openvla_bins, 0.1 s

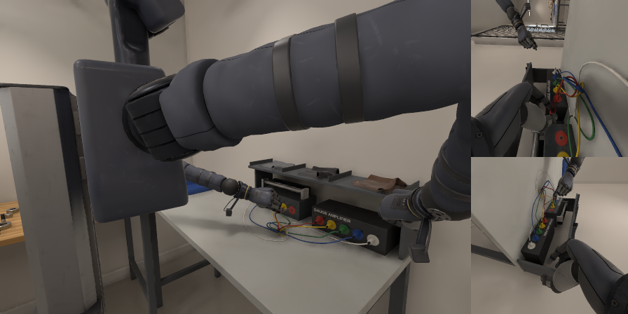R 426 171 547, 69 53 49, -51 -12 85, 12, tips 14 28 124, 15 66 125, 7 43 74, -10 40 66, -22 39 60. L 179 217 899, 77 51 38, -54 19 82, 1, tips 15 -35 124, 16 -59 126, 7 -45 63, -10 -43 56, -22 -42 51. Base. Camera 432, -2 -99 -15

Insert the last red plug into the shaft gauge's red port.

128 128 128 128 128 128 33 128 128 128 128 128 128 128 128 128 128 128 128 128 128 128 127 128 129 128 127 128 1 128 128 128 128 128 128 128 128 128 128 128 128 128 128 128 128 128 128
